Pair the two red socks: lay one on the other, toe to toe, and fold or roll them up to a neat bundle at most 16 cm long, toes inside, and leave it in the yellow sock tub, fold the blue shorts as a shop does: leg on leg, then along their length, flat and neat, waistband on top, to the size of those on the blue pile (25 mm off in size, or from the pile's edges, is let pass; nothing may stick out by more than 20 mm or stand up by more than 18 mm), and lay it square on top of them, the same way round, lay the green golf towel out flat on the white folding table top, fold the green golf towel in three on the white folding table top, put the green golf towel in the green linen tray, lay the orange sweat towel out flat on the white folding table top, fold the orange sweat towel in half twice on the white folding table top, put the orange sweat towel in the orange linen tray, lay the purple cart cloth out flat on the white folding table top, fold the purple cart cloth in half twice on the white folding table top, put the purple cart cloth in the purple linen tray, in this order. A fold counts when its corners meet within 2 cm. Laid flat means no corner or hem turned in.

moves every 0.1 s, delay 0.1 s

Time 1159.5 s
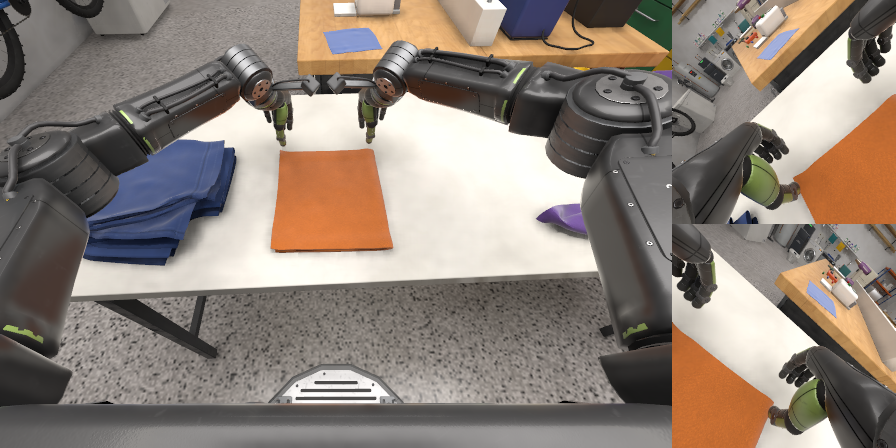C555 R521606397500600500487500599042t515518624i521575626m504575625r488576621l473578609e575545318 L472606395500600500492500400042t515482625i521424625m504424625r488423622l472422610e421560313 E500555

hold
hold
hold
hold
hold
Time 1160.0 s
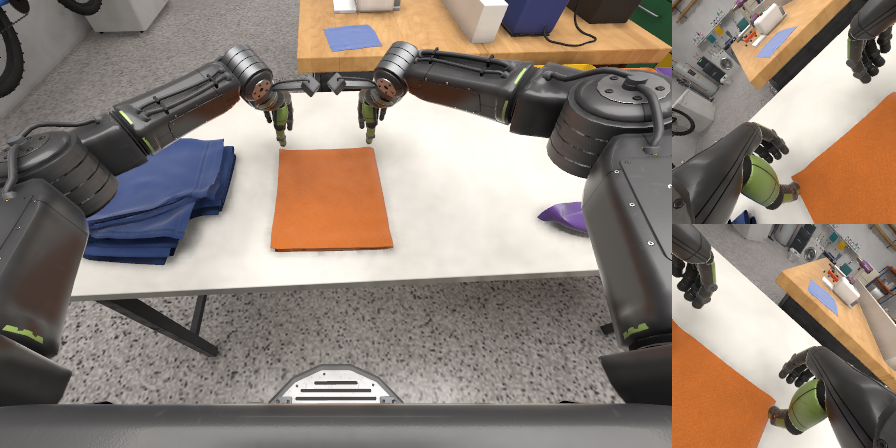C555 R521607396500600499487501599042t515518624i521575626m504575625r488576621l473578609e575545314 L471607393500600500492500400042t515482625i521424625m504424625r488423622l472422610e419560310 E500555

hold
hold
hold
hold
R500501498 L500501498
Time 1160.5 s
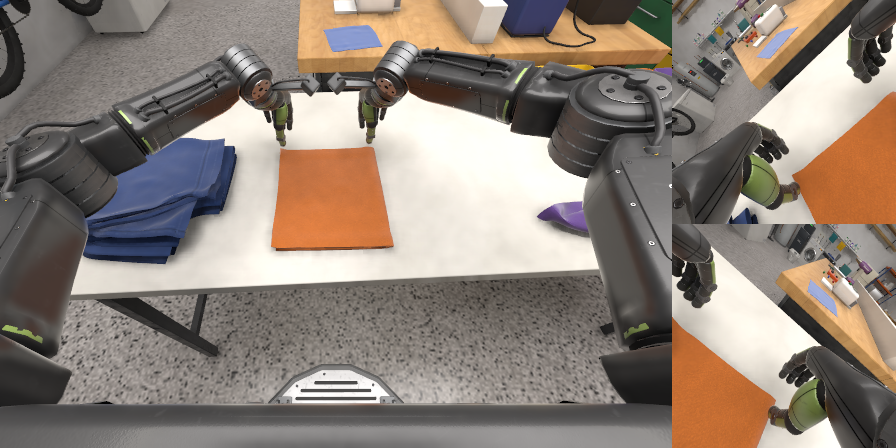C555 R521607396500600500487500599042t515518624i521575626m504575625r488576621l473578609e575544315 L471607394500600500492500400042t515482625i521424625m504424625r488423622l472422610e419560310 E500555

R500505498 L500505498
R500509498 L500509498
R500512498 L501512497
R500513498 L501514497
R500514497 L501515498
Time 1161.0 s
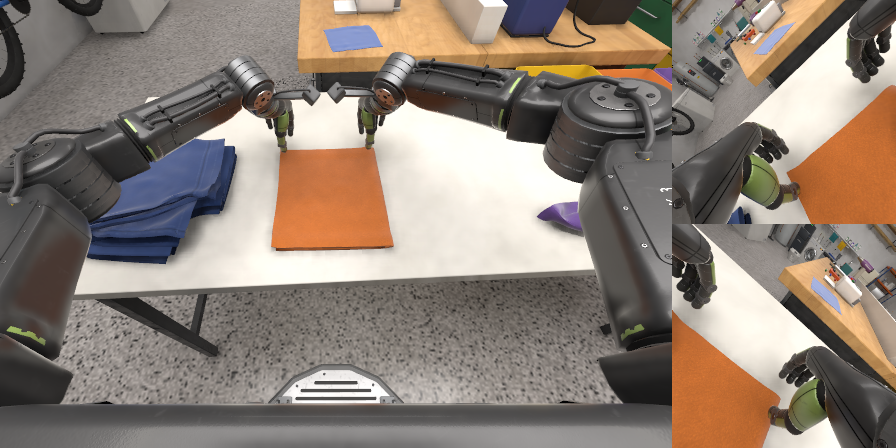C555 R521612395500600500487500599042t515518624i521575626m504575625r488576621l473578609e575547315 L472612393500600500492500400042t515482625i521424625m504424625r488423622l472422610e419562310 E500555

R499512497 L501513498
R499510498 L501510497
R500507498 L500508498
R500504498 L500505498
R500502499
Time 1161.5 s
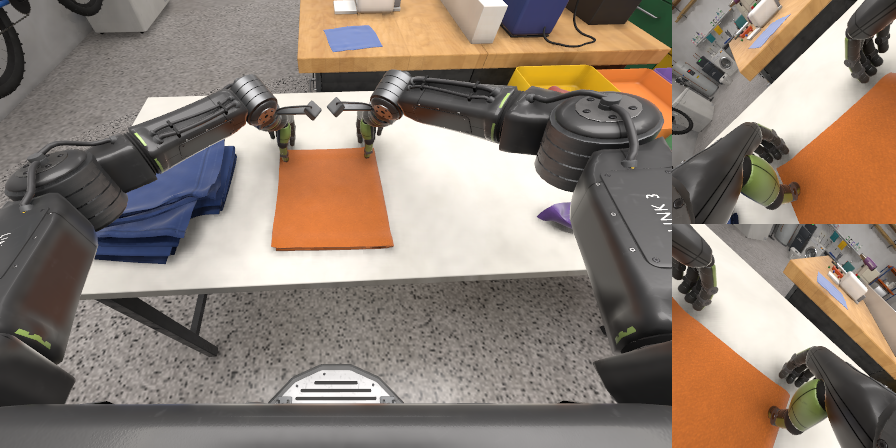C555 R521618395500600500487500599042t515518624i521575626m504575625r488576621l473578609e574550315 L472618392500600500492500400042t515482625i521424625m504424625r488423622l472422610e420565309 E500555

R500500499 L500499499
L500499499
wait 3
L500500499
R500500499
R500502499 L500501499
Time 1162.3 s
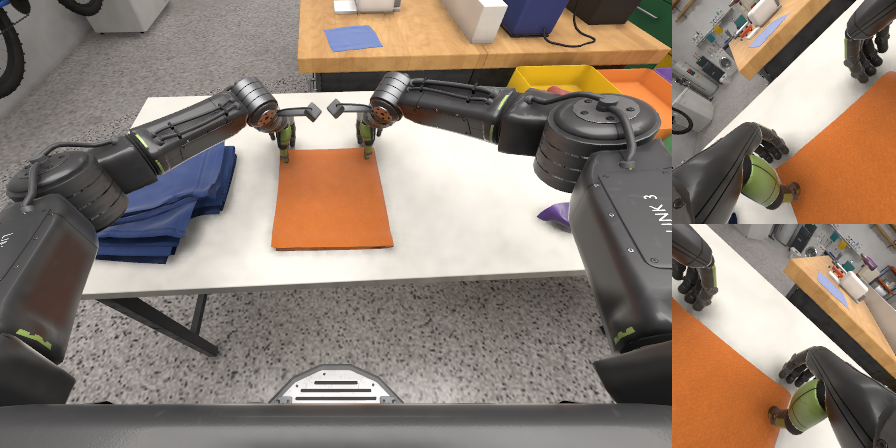C555 R520618395500600500487500599042t515518624i521575626m504575625r488576621l473578609e574551315 L472619392500600500492500400042t515482625i521424625m504424625r488423622l472422610e420566309 E500555

R500502499 L500502499
R501502499 L500502499
R501502498 L500502499
R500502499
R500502499 L500502499t500500499
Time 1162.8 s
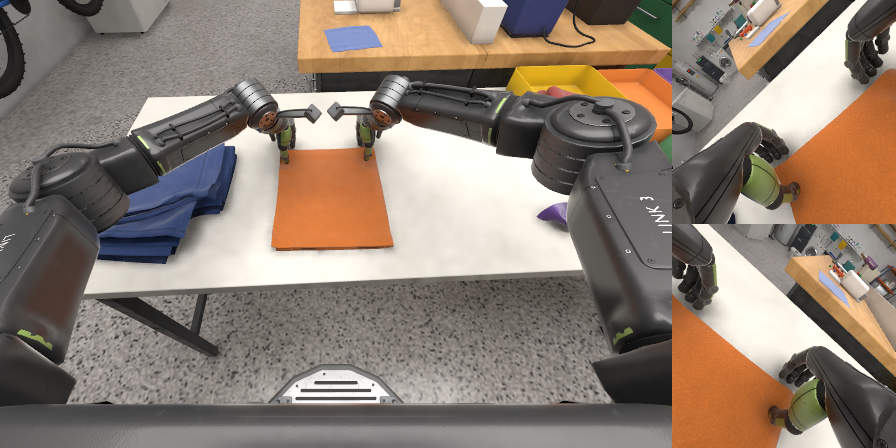C555 R520620395500600500487500599042t515519624i521575626m504575625r488576621l473578609e574552315 L472620393500600500492500400042t515482625i521424625m504424625r488423622l472422610e420566309 E500555

R500502499t500499501
hold
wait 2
Rt500501500i500499500r500495500l500496500 Lt500497501i500504500m500503500r500504500l500503500
R501502497t501505499i500497499m500498499r500493500l500494500 L500501498i500502500m500501500r500506500l500506500
R501502496t500505500i500495500m500495500r500496500l500497500 L500501496t500496501i500504500m500504500r500504500l500503500
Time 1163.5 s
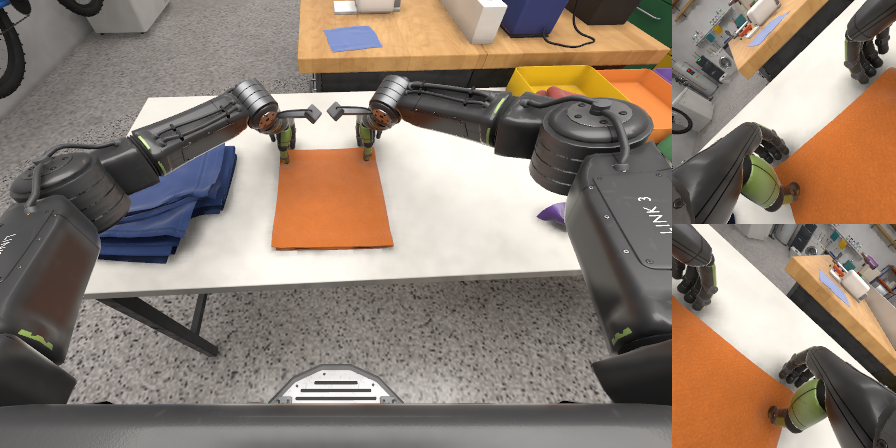C555 R520620395500600499487501599041t515519625i521575626m504575625r488574621l473576609e573552315 L472620393500600500492500400041t515482624i521426625m504426625r488425622l472423610e420567310 E500555

R501502496t500505500i500495500r500497500l500497500 L500502496t500496500i500504500m500504500r500504500l500504500
R501501496m500496500r500496500l500496500 L500502496t500496500i500505500m500505500r500505500l500504500
R501502496t500504500i500495500m500495500 L499502496t501496500i500505500m500505500
R501502496t500502500i500499500m500499500r500495500l500495500 L499502496t501496500i500505500m500505500r500505500l500505500
R501502496t501507498i500496499m500498499r500496500l500496500 L499502495t501496500i500505500m500505500r500504500l500505500
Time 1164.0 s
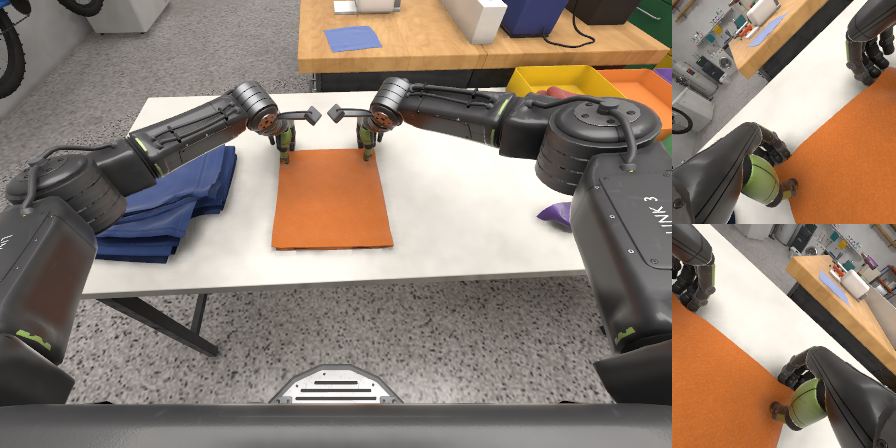C555 R521620394500600500487500599028t515525624i521568625m504568625r488567621l473570609e575552315 L472620391500600500492500400029t514476624i521432625m504432625r488433622l472430610e419567309 E500555

R501502496t501513497i500493498m500497499r500496500l500496500 L499503495t500496500i500505500m500505500r500505500l500506500
R501502495t501513497i500492498m500496499l500497500 L500503496t500496500i500505500m500505500r500504500
R501502496 L500502496t500491500i500506500m500505500r500505500l500506500
R501501496t501508498m500497499r500499500l500498500 L499503495t500496500i500506500m500506500r500504500
R501502496i500496499m500496499r500498500 L499503495t500496500i500506499m500506499r500505500l500506500
